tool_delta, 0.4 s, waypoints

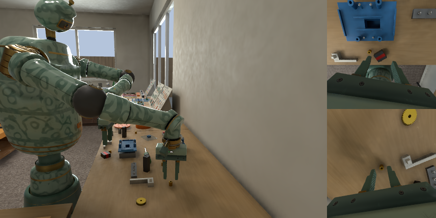R 31 394 686, 0 100 0, -100 0 10, 32. L -274 347 931, -3 100 0, -8 0 -100, 57. Base. Camera 1216, 0 20 98, 100 -1 0

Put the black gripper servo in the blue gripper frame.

R500500500 L496506518503493554494 B500500500
